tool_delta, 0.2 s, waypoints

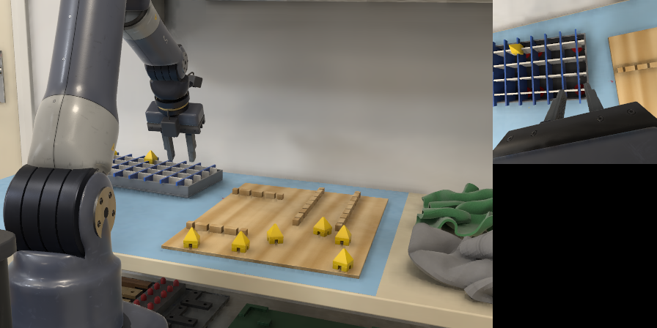R -134 279 1239, 8 91 41, 98 0 -20, 36. Base. Camera 1171, 0 23 97, 100 -2 0

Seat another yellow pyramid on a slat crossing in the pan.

R475527489502500496500 B500500500
